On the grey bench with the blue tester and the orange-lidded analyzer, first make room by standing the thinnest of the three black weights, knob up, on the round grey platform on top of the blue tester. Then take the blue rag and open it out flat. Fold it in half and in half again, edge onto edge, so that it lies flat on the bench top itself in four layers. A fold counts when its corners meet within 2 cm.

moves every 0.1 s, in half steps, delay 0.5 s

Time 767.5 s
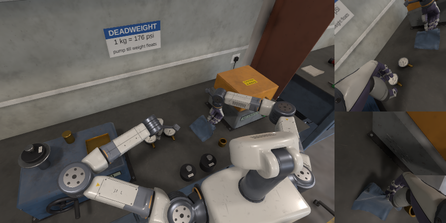C546 R569726448454585473573553543000t513541624i521551626m503551625r488547622l473549609e640662402 L487693394500600500493500400030t515476624i521430625m504431625r488430622l472428609e425644312

R493478495503500494500
R491474494505500493500e489478502
R491474494505500493500e485476503
R494482497503500494500
R496492497
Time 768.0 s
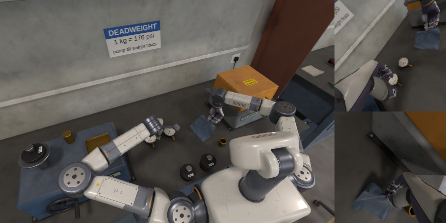C546 R569725448455585474574552544000t513541624i521551626m503551625r488547622l473549609e640661402 L487693394500600500493500400030t515476624i521430625m504431625r488430622l472428609e425644312

hold
hold
hold
hold
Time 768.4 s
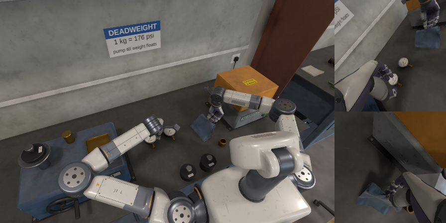C546 R567720447459588476576547545000t513541624i521551626m503551625r488547622l473549609e638657403 L487693394501600500493500400030t515476624i521430625m504431625r488430622l472428609e425644312

R507508505
R515518509
R524530515
R529538518
R533544518
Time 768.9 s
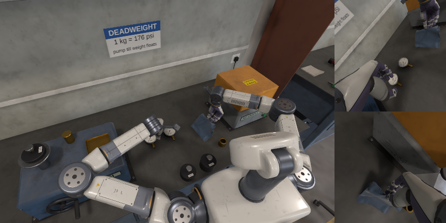C546 R567720447459588476576547545000t513541624i521551626m503551625r488547622l473549609e638657403 L487693394500600500493500400030t515476624i521430625m504431625r488430622l472428609e425644312

R529544518
R524542515
R520538512
R519540509
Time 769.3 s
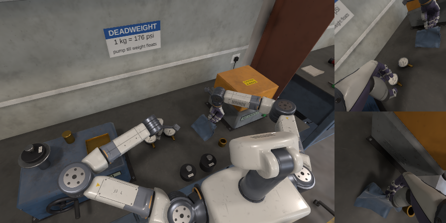C546 R571725449459588476576547545000t513541624i521551626m503551625r488547622l473549609e639660403 L487693394500600500493500400030t515476624i521430625m504431625r488430622l472428609e425644312

R517538509e502508500
R513532508e500508500 Le498502500
R509520506
R506512503
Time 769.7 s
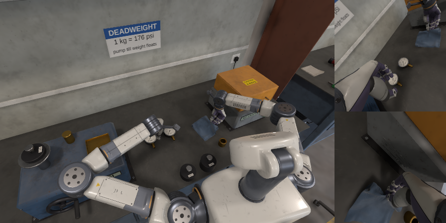C546 R576733452459588476576547545000t513541624i521551626m503551625r488547622l473549609e641664402 L487693394500600500493500400030t515476624i521430625m504431625r488430622l472428609e425644312

hold
hold
hold
Rt506532483i498482491m502492495r500502500l499502500
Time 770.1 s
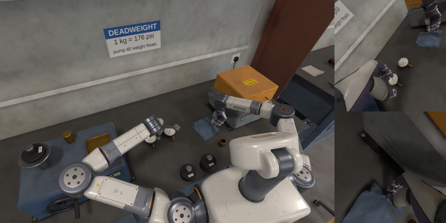C546 R579740454459588476576547545000t513541624i521551626m503551625r488547622l473549609e642666402 L487693394500600500493500400030t515476624i521430625m504431625r488430622l472428609e424644312

Rt504515493i499495496m501501498r499508500l498508501
Rt502494500i500513501m501512500r499517500l498516501
Rt501486501i499514500m500513500r500514500l500516500
Rt502482502i500514500m500513501r501508499
Rt500487501i500507499m500507500r501506500l501506499
Rt500496500i500502500m500502500l501503499
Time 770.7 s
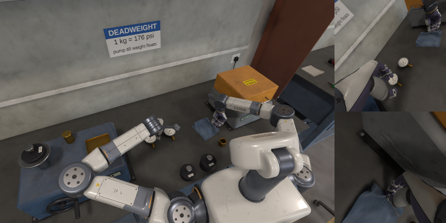C546 R579740454459588476576547545000t514541624i522551626m504551625r488548622l472550609e642667402 L487693394500600500493500400030t515476624i521430625m504431625r488430622l472428609e424644312

hold
hold
hold
hold
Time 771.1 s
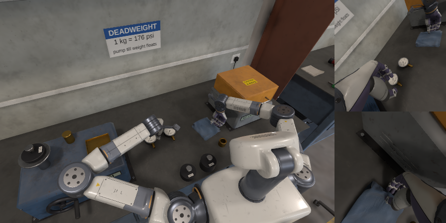C546 R579740454459588476576547545022t515529624i521566625m504566625r488562621l472566610e642667402 L487693394500600500493500400030t515476624i521430625m504431625r488430622l472428609e424644312

hold
R502500500503500496500
R508500503506500489500
R515498509511500482500
R518494511515500474500
R518478511518500469500
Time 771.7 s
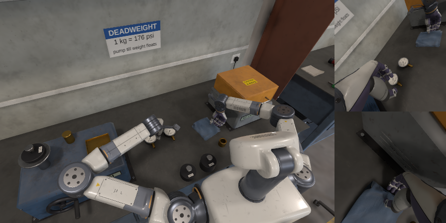C546 R579740454459588476576547545024t515527624i521567625m504566625r488566622l473569609e642667402 L487693394500600500493500400030t515476624i521430625m504431625r488430622l472428609e424644312

R511450506521500465500
R504434501520494469500
R496436491514484478500e490454500
R494450487508474487500
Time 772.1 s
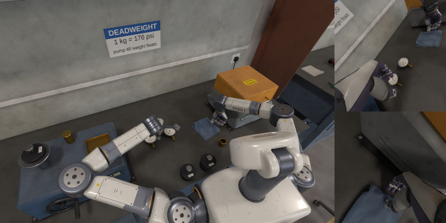C546 R582740456469594483581535548024t515527624i521567625m504566625r488567622l473569609e640665402 L487693394500600500493500400030t515476624i521430625m504431625r488430622l472428609e424644312

R493462484507466493500
R493470482505462495500
R493470482505460497500
R491470480502460498500
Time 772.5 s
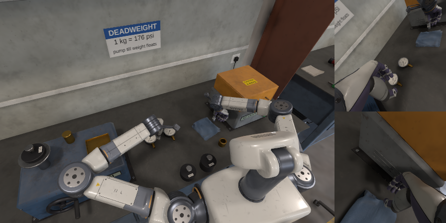C546 R584729457490599494583512555024t515527624i521567625m504566625r488567622l473569609e637658403 L487693394500600500493500400030t515476624i521430625m504431625r488430622l472428609e424644312

R491470480504460499500
R491472480505462497500e525478486
R491472482505462497500
R491472482503460496500
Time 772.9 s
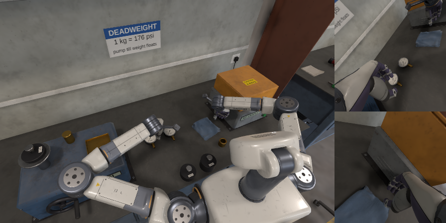C546 R583722453495600496567506574024t515527624i521567625m504566625r488567622l473569609e641653401 L487693394500600500493500400030t515476624i521430625m504431625r488430622l472428609e424644312

R493470480503460496500
R493474482502464498500
R494478487502472498500
R496488491502482498500
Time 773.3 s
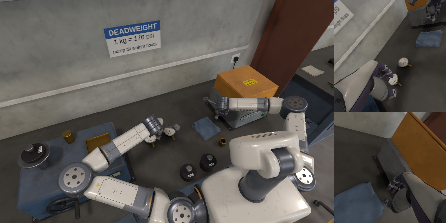C546 R581717450498600498545503589024t515527624i521567625m504566625r488567622l473569609e647649398 L487693394501600500493500400030t515476624i521430625m504431625r488430622l472428609e424644312

R499494496
hold
hold
R487506504498492502500
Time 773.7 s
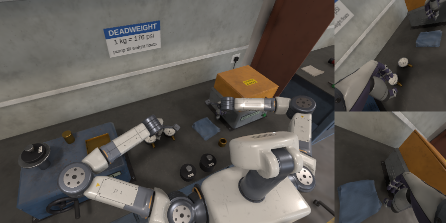C546 R580711446500600500522500597024t515527624i521567625m504566625r488567622l473569609e652647395 L487693394500600500493500400030t515476624i521430625m504431625r488430622l472428609e424644312

R472512507494484501500
R455522510490474498500e471502515
R445528512490468498500e464506518
R437530513488462498500e458512521
R436530515488460498500e456516520
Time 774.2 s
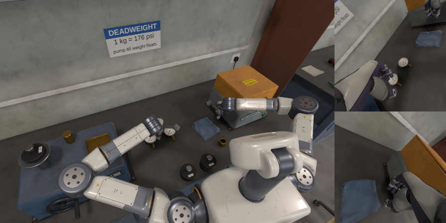C546 R580711446500600500519500598024t515527624i521567625m504566625r488567622l473569609e653647395 L487693394500600500493500400030t515476624i521430625m504431625r488430622l472428609e424644312

R436530515488462498500
R437530513488462498500
R437530513488462500500
R439530513490462500500
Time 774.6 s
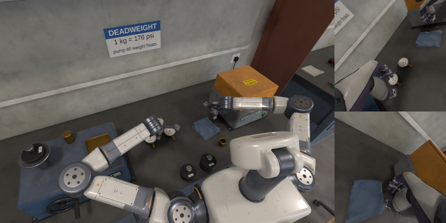C546 R571715448501600494500506600024t515527624i521567625m504566625r488567622l473569609e646648399 L487693394500600500493500400030t515476624i521430625m504431625r488430622l472428609e424644312

R450538509492470501500
R461542501494478499500
R479544492
R494542487e496514501
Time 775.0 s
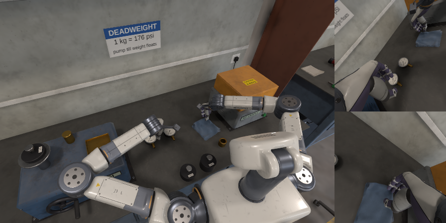C546 R558721450506599486473515595024t515527624i521567625m504566625r488567622l473569609e636652403 L487693394500600500493500400030t515476624i521430625m504431625r488430622l472428609e424644312

R505534485e506506499
R507522483
R507516483
R509516483
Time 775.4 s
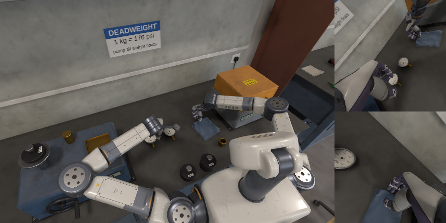C546 R549729451510598482456521587024t515527624i521567625m504566625r488567622l473569609e629658405 L487693394500600500493500400030t515476624i521430625m504431625r488430622l472428609e424644312

R509514483
R509512481
R510510479
R511508482
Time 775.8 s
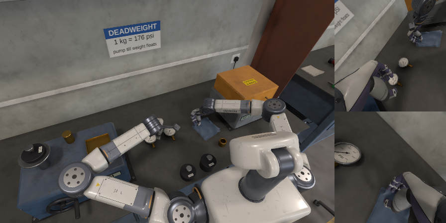C546 R549735448510598482456520587024t515527624i521567625m504566625r488567622l473569609e630660405 L487693394500600500493500400030t515476624i521430625m504431625r488430622l472428609e424644312

R511506484
R508506487
hold
hold
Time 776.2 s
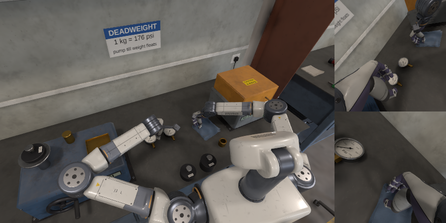C546 R551737445510598482456520587024t515527624i521567625m504566625r488567622l473569609e633661404 L487693394500600500493500400030t515476624i521430625m504431625r488430622l472428609e424644312

hold
R497498504
R495498507
R492496513
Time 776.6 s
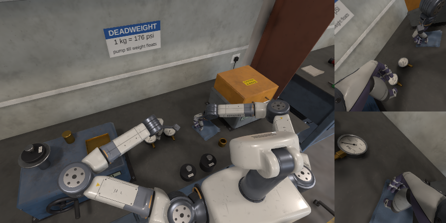C546 R553739442510598482456520587024t515527624i521567625m504566625r488567622l473569609e635661404 L487693394500600500493500400030t515476624i521430625m504431625r488430622l472428609e424644312

R489496518
R488494520
R489492518
R491492519
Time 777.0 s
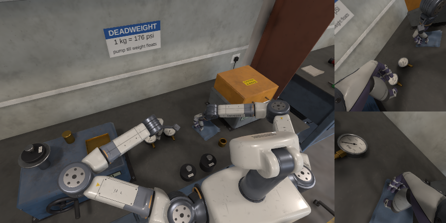C546 R552739442510598482456520587024t515527624i521567625m504566625r488567622l473569609e634661404 L487693394500600500493500400030t515476624i521430625m504431625r488430622l472428609e424644312

R490490521
R491484519e483490503
R492476519e487486502
R495462517e494478499
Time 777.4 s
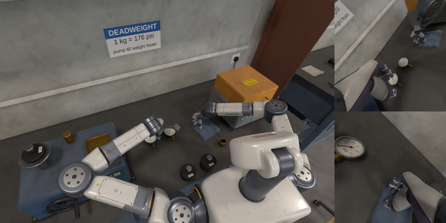C546 R550738446510598482456521587024t515527624i521567625m504566625r488567622l473569609e631661405 L487693394500600500493500400030t515476624i521430625m504431625r488430622l472428609e424644312

R498454512
R501454508
R501466506
hold
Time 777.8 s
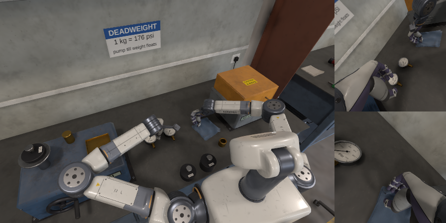C546 R548734450510598482456521587024t515527624i521567625m504566625r488567622l473569609e629660405 L487693394500600500493500400030t515476624i521430625m504431625r488430622l472428609e424644312

R500494502
hold
R500500500
hold
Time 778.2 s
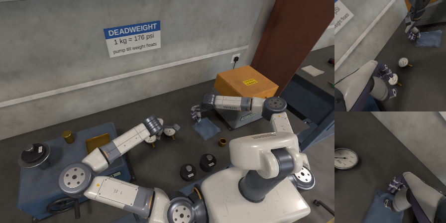C546 R548726452509598482455520587024t515527624i521567625m504566625r488567622l473569609e629656405 L487693394500600500493500400030t515476624i521430625m504431625r488430622l472428609e424644312

R503492496t500488500i500512500m500513500r500511500l500513500
R507474493504500503500t500485500i500515500m500516500
R515446486508502503500r500511500
R524424478511504506500t500493500m500506500r500508500l500505500
R530412467511504506500l500504500e555448478
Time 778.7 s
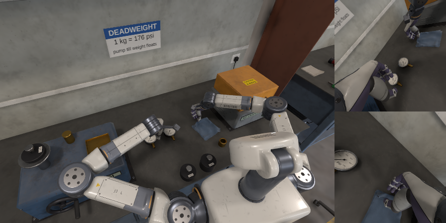C546 R548725452509598482456520587024t515527624i521567625m504566625r488567622l473569609e629656405 L487693394500600500493500400030t515476624i521430625m504431625r488430622l472428609e424644312

R538416458511504506500
R544424449509504504500
R554438441508504503500
R556444437506504503500
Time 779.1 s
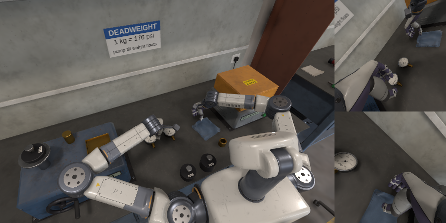C546 R551716449507599486456515589053t515513624i521581626m504582625r488579622l473582609e635651403 L487693394501600500493500400030t515476624i521430625m504431625r488430622l472428609e424644312

R559448434506504503500
R559450432506504503500e567480453 L500500500500500502500
R557450431506504503500e568482449 L500500500
R552456440506504501500e559488454
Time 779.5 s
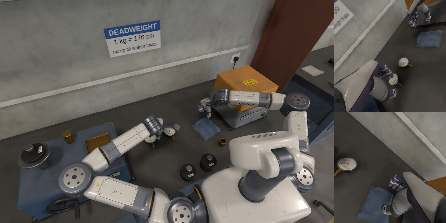C546 R559701440503600494458507591055t515512624i521581625m504582625r488582622l472585609e648643397 L487693394501600500493500400030t515476624i521430625m504431625r488430622l472428609e424644312

R542464451504502501500e543494463
R526478470
R510492488
R502500498
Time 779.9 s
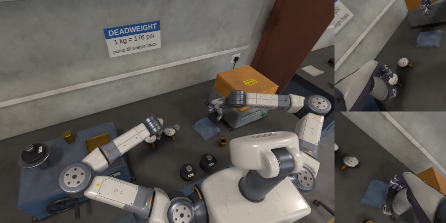C546 R571691427500600498461502592055t515512624i521581625m504582625r488582622l472585609e662640388 L487693394500600500493500400030t515476624i521430625m504431625r488430622l472428609e425644312

R500500500500500500500
R500500500
hold
hold
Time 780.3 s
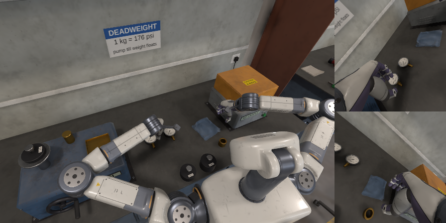C546 R577686420500600500462500592055t515512624i521581625m504582625r488582622l472585609e669639382 L487693394500600500493500400030t515476624i521430625m504431625r488430622l472428609e425644312

hold
hold
hold
hold
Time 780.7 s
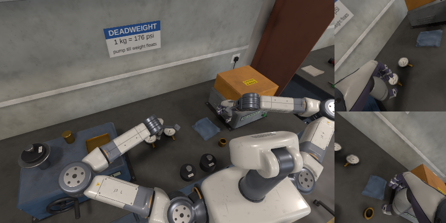C546 R577686420500600500462500592055t515512624i521581625m504582625r488582622l472585609e669639382 L487693394500600500493500400030t515476624i521430625m504431625r488430622l472428609e425644312

hold
hold
hold
hold
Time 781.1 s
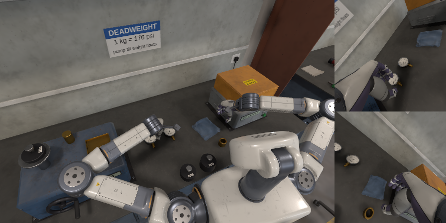C546 R577686420500600500462500592055t515512624i521581625m504582625r488582622l472585609e669639382 L487693394500600500493500400030t515476624i521430625m504431625r488430622l472428609e425644312

hold
hold
hold
hold
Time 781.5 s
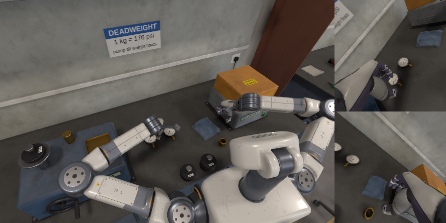C546 R577686420500600500462500592055t515512624i521581625m504582625r488582622l472585609e669639382 L487693394500600500493500400030t515476624i521430625m504431625r488430622l472428609e425644312

done
